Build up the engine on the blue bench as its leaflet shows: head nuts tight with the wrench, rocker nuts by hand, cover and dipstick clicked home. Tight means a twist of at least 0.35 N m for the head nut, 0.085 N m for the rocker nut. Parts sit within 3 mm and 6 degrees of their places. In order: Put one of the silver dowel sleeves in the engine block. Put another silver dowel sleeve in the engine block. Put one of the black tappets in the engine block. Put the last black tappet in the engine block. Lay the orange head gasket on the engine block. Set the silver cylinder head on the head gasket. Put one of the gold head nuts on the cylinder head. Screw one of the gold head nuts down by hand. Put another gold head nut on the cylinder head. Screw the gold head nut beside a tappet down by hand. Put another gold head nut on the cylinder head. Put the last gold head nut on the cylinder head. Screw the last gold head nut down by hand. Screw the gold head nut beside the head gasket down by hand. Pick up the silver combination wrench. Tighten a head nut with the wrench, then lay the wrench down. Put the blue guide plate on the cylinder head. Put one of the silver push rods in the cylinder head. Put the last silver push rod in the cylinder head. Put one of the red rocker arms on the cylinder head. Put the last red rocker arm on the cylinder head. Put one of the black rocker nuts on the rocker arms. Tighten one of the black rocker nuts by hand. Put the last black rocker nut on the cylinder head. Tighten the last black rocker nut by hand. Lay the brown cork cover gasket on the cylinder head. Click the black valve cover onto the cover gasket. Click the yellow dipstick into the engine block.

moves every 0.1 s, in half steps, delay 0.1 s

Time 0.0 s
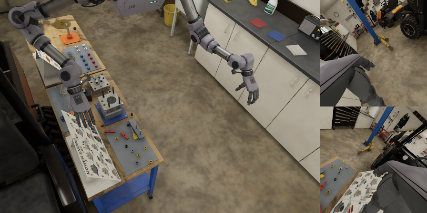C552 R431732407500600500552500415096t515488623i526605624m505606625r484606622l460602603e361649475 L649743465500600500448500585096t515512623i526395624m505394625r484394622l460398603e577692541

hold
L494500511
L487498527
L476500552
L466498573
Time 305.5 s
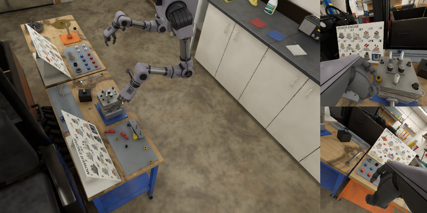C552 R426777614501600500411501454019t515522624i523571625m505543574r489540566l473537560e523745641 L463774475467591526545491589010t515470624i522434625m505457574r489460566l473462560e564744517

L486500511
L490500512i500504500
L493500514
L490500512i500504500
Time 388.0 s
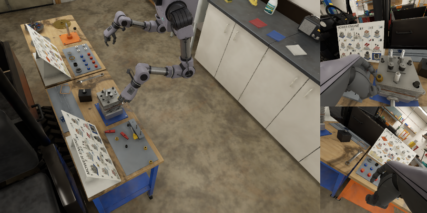C552 R425777614501600500411501454019t515522624i523571625m505543574r489540566l473537560e523745641 L464775475467591526545491589011t515472625i522434626m505457574r489460566l473463560e565744517

L483502508
L484502512i500503499
L488502513i500504500
L493502516
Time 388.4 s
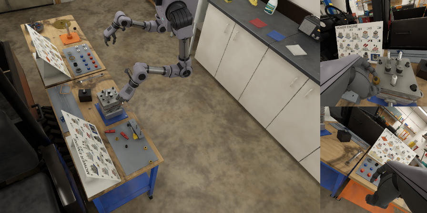C552 R425777614501600500411501454019t515522624i523571625m505543574r489540566l473537560e523745641 L461775476467591526545491589012t515472625i522433626m505457574r489460566l473463560e561745520

L497502515i500504500
L495502513i500503499
L487502507i500503499
L479502490
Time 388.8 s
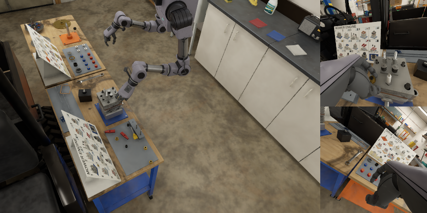C552 R425777615501600500411501454019t515522624i523571625m505543574r489540566l473537560e523745641 L459775478467591526545491589010t515472625i522436626m505457574r489460566l473463560e559745524

L477500476
L488500472
L502500479i500498500
L510500490t500497499i500498501
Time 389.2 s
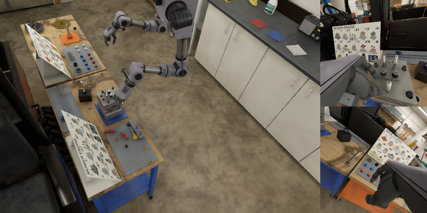C552 R425777615501600500411501454019t515522624i523571625m505543574r489540566l473537560e523745641 L456775475467590527545490589011t515474625i522438625m505457574r489460566l473463560e556746519

L514500497i500498501
L514500497
L515502493i500499500
L512502491t498497499
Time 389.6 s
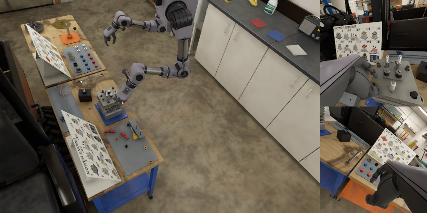C552 R425777615501600500411501454019t515522624i523571625m505543574r489540566l473537560e523745641 L458775474466590526545491589012t516473625i522436626m505457574r489460566l473463560e559745517

L510502490i500498500
L507500486t498495498
L507500484
L507498486t499493498
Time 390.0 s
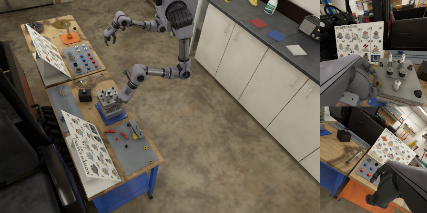C552 R425777615501600500411501454019t515522624i523571625m505543574r489540566l473537560e523745641 L460775472467591526545490589014t515475625i522435625m505457574r489460566l473463560e561744514

L512498491t501493499i500501500
L520498508t502493499
L526500525t502498501
L514500528t501502501
